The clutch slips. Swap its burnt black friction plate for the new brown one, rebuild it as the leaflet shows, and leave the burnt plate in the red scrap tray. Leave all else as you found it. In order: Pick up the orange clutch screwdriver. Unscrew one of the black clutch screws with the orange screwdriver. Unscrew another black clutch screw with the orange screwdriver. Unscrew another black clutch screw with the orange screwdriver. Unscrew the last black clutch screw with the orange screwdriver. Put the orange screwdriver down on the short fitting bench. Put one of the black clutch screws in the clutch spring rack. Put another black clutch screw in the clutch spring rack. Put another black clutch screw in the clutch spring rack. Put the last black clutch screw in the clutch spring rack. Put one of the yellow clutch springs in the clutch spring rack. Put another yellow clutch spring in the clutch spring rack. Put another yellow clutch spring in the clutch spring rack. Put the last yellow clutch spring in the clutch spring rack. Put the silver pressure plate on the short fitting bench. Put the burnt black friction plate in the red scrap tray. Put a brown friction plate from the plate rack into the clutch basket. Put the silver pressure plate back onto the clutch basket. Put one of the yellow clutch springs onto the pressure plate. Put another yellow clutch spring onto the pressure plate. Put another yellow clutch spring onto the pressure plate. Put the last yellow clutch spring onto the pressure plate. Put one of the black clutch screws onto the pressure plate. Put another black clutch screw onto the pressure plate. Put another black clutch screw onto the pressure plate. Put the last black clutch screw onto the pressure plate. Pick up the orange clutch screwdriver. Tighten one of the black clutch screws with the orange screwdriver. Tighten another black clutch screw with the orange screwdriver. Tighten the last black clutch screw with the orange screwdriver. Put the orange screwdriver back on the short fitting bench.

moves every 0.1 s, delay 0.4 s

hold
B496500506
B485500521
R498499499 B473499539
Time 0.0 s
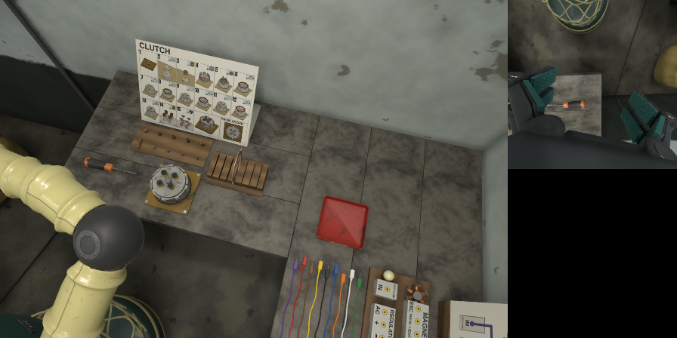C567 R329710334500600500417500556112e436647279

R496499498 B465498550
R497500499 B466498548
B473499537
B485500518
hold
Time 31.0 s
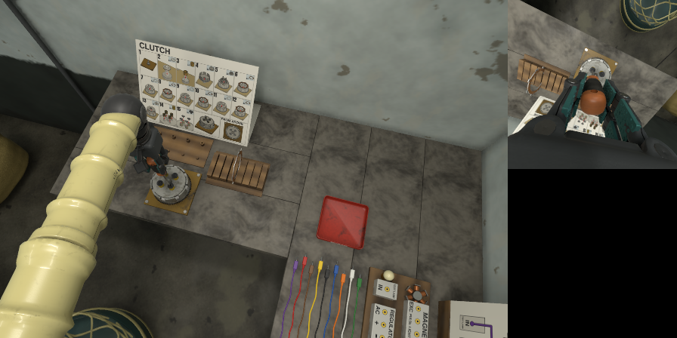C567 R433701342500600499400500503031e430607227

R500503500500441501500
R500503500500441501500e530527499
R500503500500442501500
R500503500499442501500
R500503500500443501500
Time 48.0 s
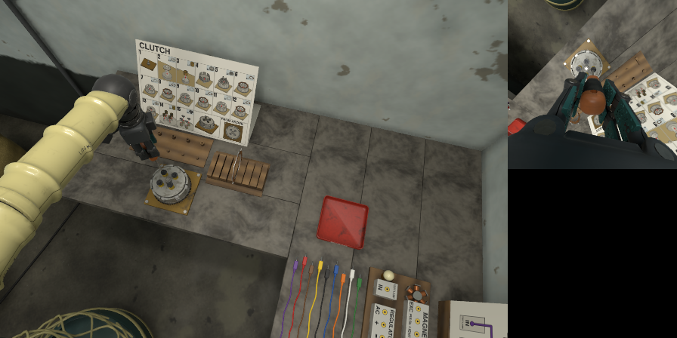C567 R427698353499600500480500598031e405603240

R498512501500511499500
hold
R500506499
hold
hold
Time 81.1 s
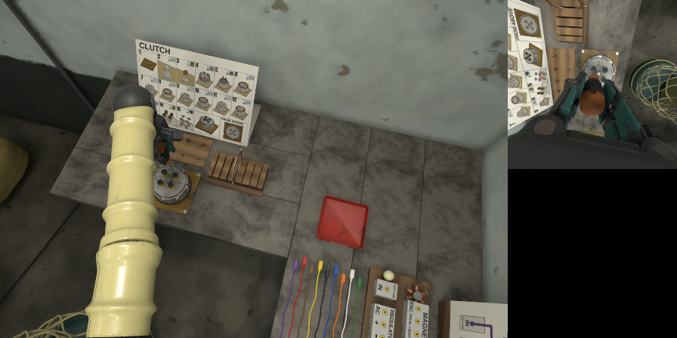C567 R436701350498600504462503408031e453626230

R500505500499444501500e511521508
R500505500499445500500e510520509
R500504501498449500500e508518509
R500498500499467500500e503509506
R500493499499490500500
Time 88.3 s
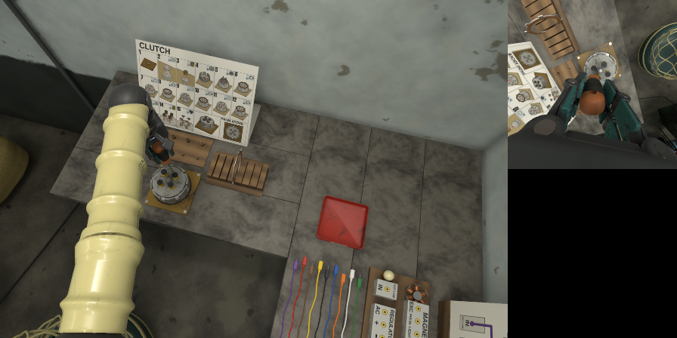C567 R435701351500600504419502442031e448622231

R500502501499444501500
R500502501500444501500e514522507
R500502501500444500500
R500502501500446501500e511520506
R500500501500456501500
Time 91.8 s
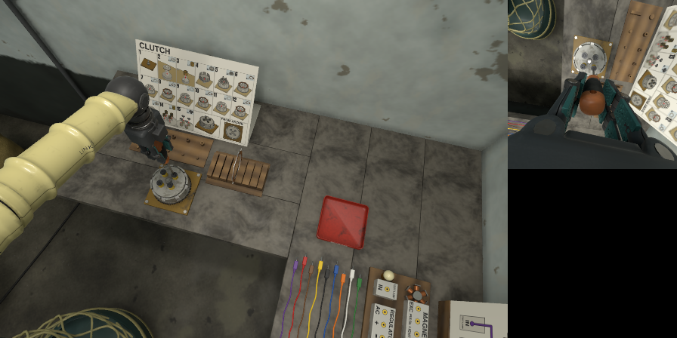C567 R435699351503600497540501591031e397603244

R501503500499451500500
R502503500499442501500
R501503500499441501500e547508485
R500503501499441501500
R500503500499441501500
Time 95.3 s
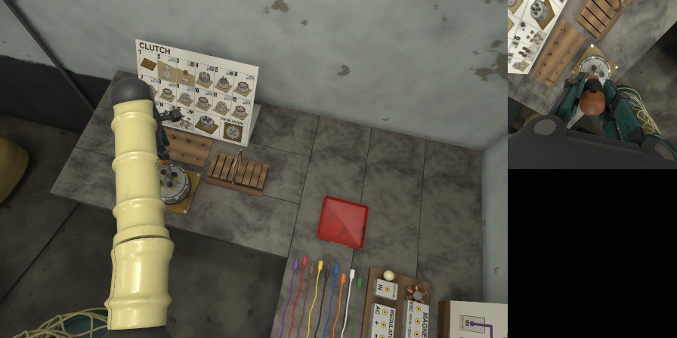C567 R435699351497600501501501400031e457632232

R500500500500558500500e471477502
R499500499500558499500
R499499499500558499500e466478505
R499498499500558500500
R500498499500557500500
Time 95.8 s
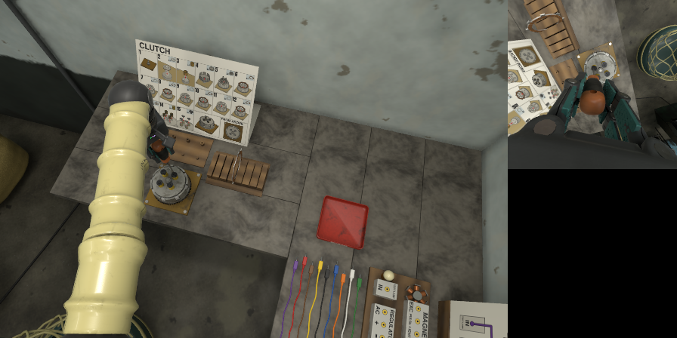C567 R436699351499600503414501449031e446620231

R499499499500557500500e460484510
R498499500500558499500
R499499500500558499500e459489514
R499499500500558500500
R499500500500557500500
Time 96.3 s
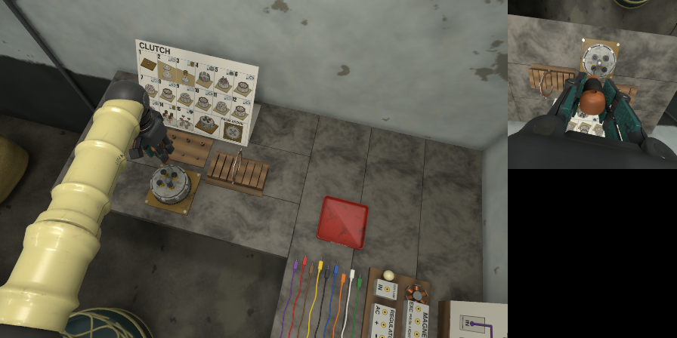C567 R436699350502600502415501552031e427609234

R499500500500557500500
R499502500500540499500e474500512
R501506500500517499500
R503507500
R501504500
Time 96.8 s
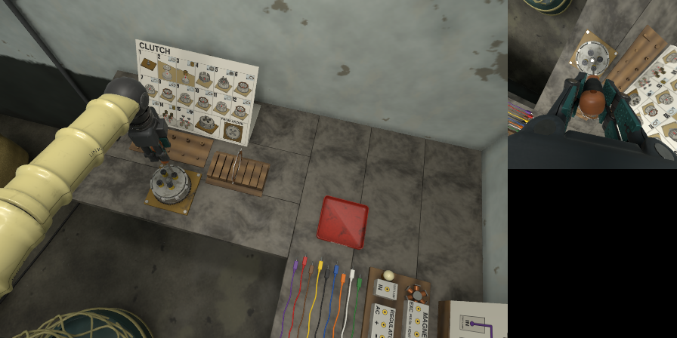C567 R435699350503600498508501600031e405603241

hold
hold
R500502500499475500500
R501503500499451501500
R502503500499442501500
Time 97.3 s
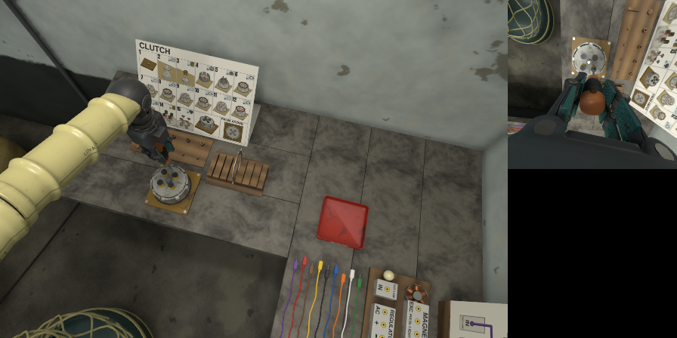C567 R436700350502600498543501590031e399603244

R501503500499441501500e546509486
R500503501499441501500
R500503500499441501500
R500503500500441501500e546516488
R500503499500441501500
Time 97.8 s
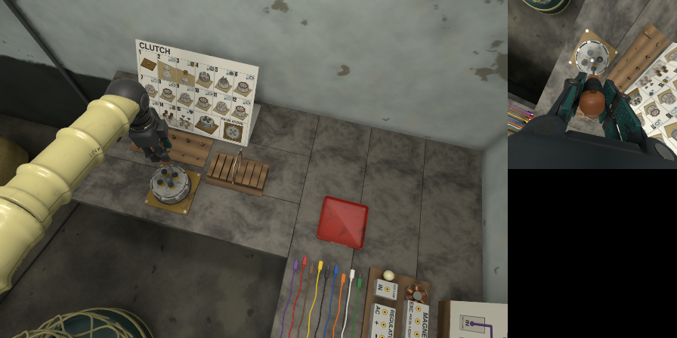C567 R436700351504600499498501600031e408604240

R500503500499441502500
R500503500499441501500
R500503500499441501500e540526495
R500503499499440501500
R502503500499442502500
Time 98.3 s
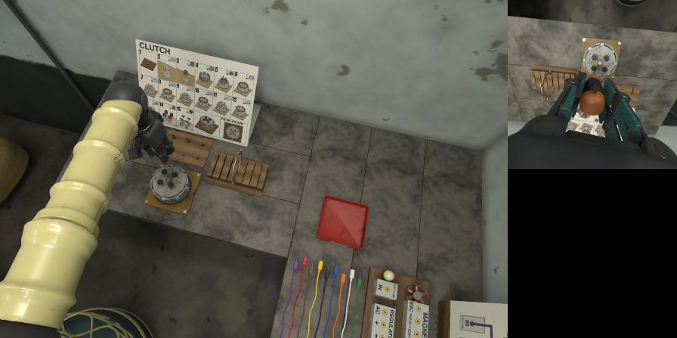C567 R436700351504600502411503545031e430611234

R501503500499443501500e529527501
R500503500499444500500
R501503500499443500500
R501503500499443501500e522526504
R501503501499444501500
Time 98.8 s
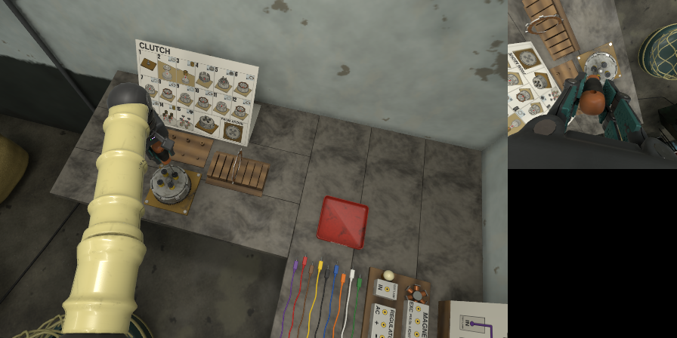C567 R436700351500600504425502433031e449622231

R501503501499444501500
R500503501500445500500e514522505
R500503500500446500500
R501503500500446501500
R500501500499455501500e509515505
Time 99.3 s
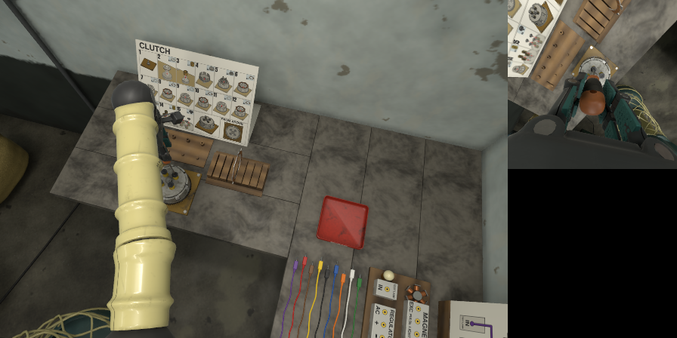C567 R436700351498600501509502400031e459634233

R499497500500474500500
R498494500500499500500
R498494499500527499500
R497496500500546499500e491485495
R497498500501553499500e491484495
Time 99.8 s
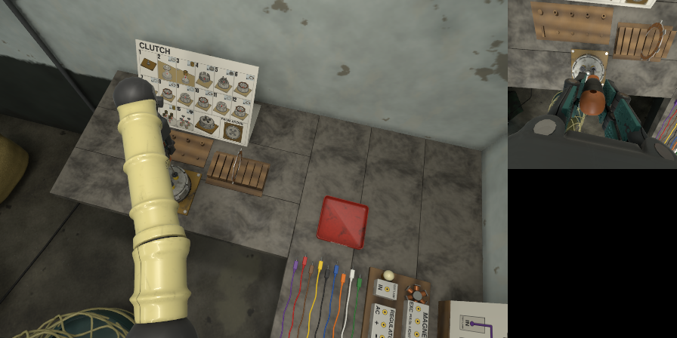C567 R436700351498600498591501459031e465643235

R500499500500554500500
R501499500500555500500
R500499500500555500500e486481495
R499499500500555499500
R500499499500555499500e483480496
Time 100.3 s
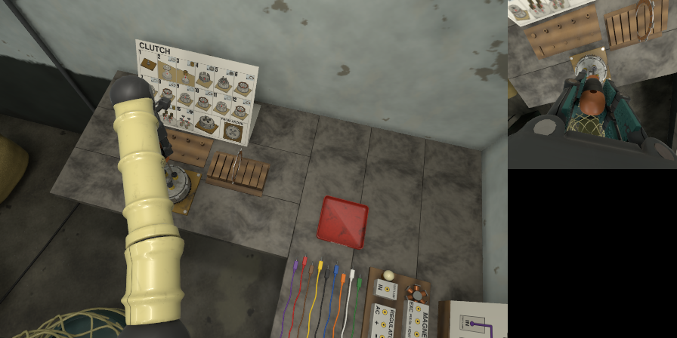C567 R435699351497600499559501419031e462638234

R500499499500556500500
R500499499501556500500
R500499499500556499500
R499499499500557499500e472478502
R499499500500558500500
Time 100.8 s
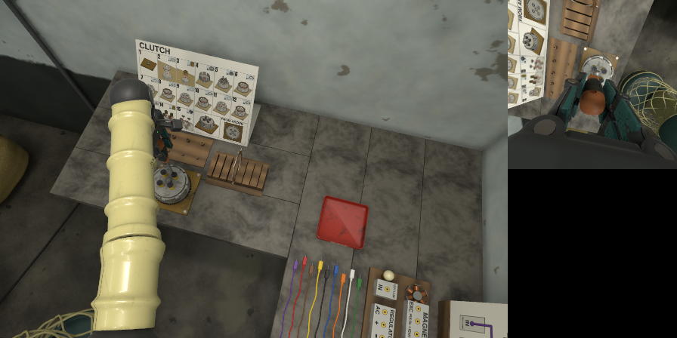C567 R435699351498600502471501404031e454628232

R500499499500558500500
R500498499500558500500e464480506
R498498499500558499500
R499500499500558499500e462484510
R499500499500557500500
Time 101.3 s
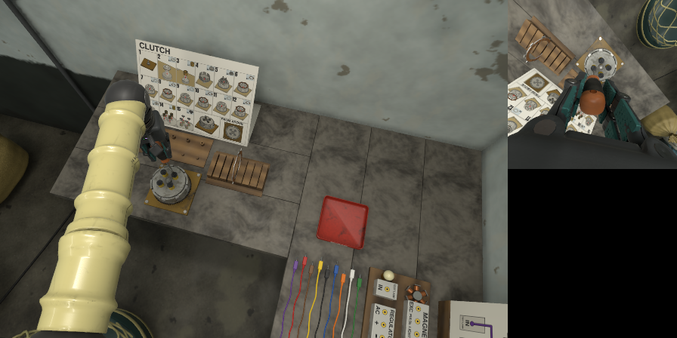C567 R435699351501600503401501489031e439616232

R499499499500558500500
R499498500500558499500
R498499500500558499500e460493515
R499500501500557500500
R501503501500541500500
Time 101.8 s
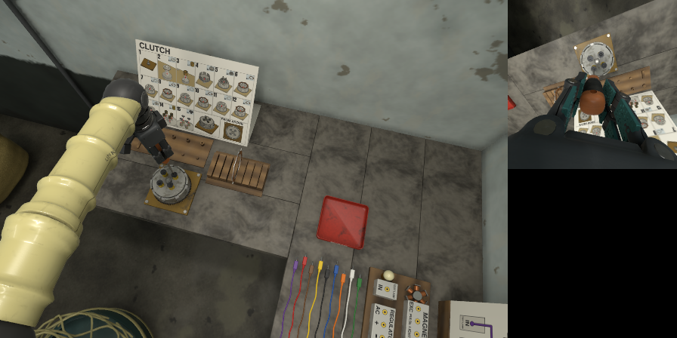C567 R435699350503600500445501583031e419606236

R501506501500518500500
R501506500
hold
R500502500
hold
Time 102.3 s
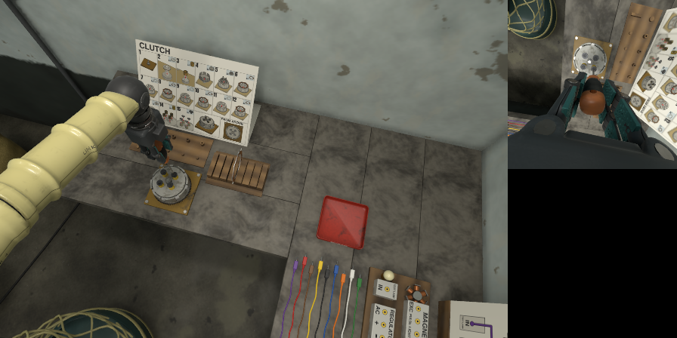C567 R435699351502600497540502592031e399603243

hold
R500502500500482500500
R501502500500458500500
R502502500500445501500e542506486
R501503501500442501500
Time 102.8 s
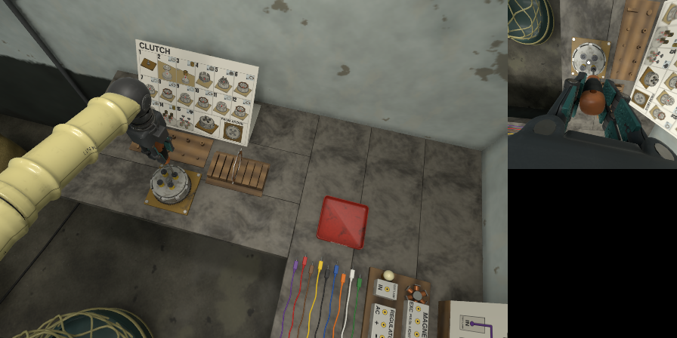C567 R436700351502600498543501590031e399603244

R500502501500440501500e546511486
R499502500500440500500
R500502500500440501500
R500502499500441502500e545519489
R500502500499441501500
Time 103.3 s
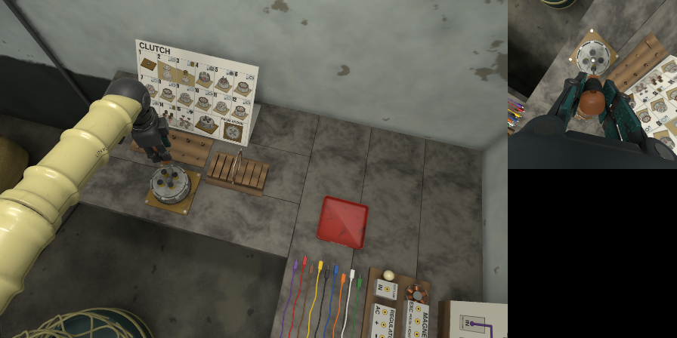C567 R436700351503600499484502599031e412605239

R500502500499441501500e541523493
R500502500499441501500
R501502499499441501500
R501502499499442501500e533526497
R500503499499443501500
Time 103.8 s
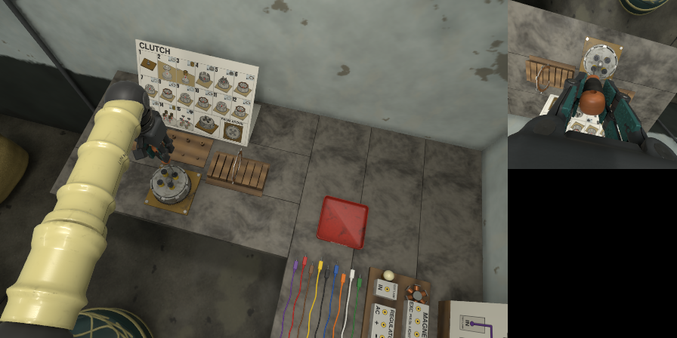C567 R436700351503600502405502531031e433612233

R501503500499443501500
R501503500499444501500e524525502
R501503500499444501500
R501503499499444501500
R500503499499444500500e517523504
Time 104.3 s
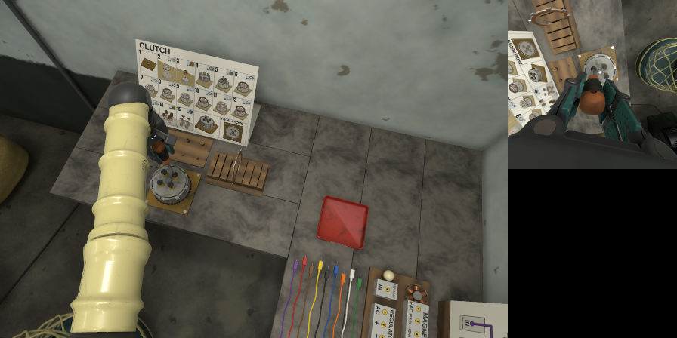C567 R436700351500600503436502423031e451624231

R500503500499445500500
R501503501499446501500
R501503501499446501500e512520506
R501502500499450500500
R501498500500468500500
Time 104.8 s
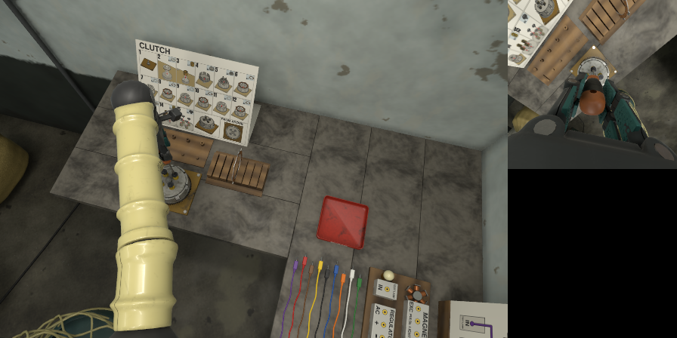C567 R436700351498600501533502406031e461636232

R500494499500492500500
R498493499500519499500
R496495500500541499500e492487497
R496498501500552499500e491486497
R499500501500555500500
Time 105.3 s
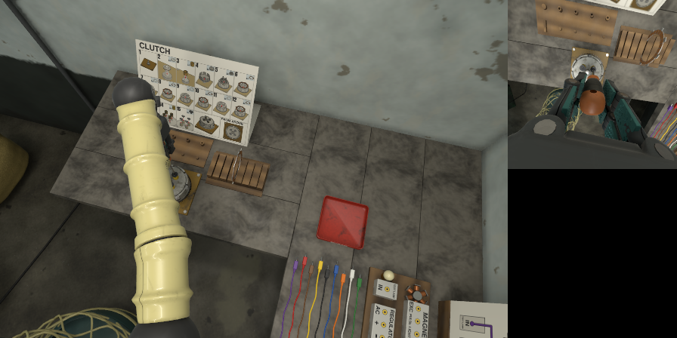C567 R436700351498600498593502464031e465644235

R501499500500555500500
R500498499500554500500e486481495
R500499500500555499500
R501499500500556499500e483480496
R500499500500556500500
